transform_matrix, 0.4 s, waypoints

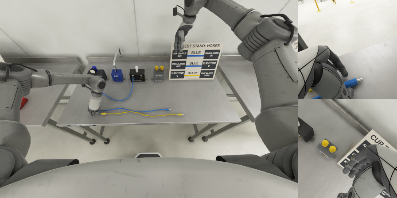R 726 -200 1166, -52 -2 -86, 86 4 -52, 43, tips 14 21 134, 25 80 135, 7 80 135, -11 81 131. L 480 404 852, 8 39 -92, 100 1 9, 15, tips 16 -29 122, 18 -73 124, 7 -47 80, -11 -44 71. Base. Camera 130 0 1506, 56 -1 -83, -2 -100 0
right matrix: -0.045 0.856 -0.515 0.726 0.999 0.041 -0.019 -0.200 0.004 -0.515 -0.857 1.166; gripper: 0.043; thumb: 0.014 0.021 0.134; index: 0.025 0.080 0.135; middle: 0.007 0.080 0.135; ring: -0.011 0.081 0.131
left matrix: -0.044 0.996 0.078 0.480 0.922 0.011 0.386 0.404 0.384 0.089 -0.919 0.852; gripper: 0.015; thumb: 0.016 -0.029 0.122; index: 0.018 -0.073 0.124; middle: 0.007 -0.047 0.080; ring: -0.011 -0.044 0.071
base: 0.000 0.000 0.000

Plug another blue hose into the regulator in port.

right matrix: -0.045 0.855 -0.516 0.725 0.999 0.041 -0.019 -0.201 0.005 -0.516 -0.856 1.166; thumb: 0.013 0.021 0.134; index: 0.025 0.079 0.135; ring: -0.011 0.080 0.131
left matrix: -0.043 0.996 0.082 0.481 0.922 0.008 0.386 0.404 0.384 0.092 -0.919 0.840; thumb: 0.016 -0.028 0.122
